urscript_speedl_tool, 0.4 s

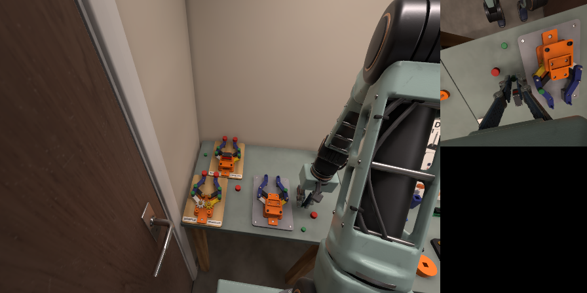R 299 691 375, -1 100 0, -99 -1 14, 14. Base. Camera 1537, 0 73 69, 100 0 0

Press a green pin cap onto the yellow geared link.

speedl(in_tool([-0.024, 0.094, -0.063, 0.00, 0.00, 0.00]), a=5)
rq_move(240)
set_base([0.000, 0.000, 0.000])
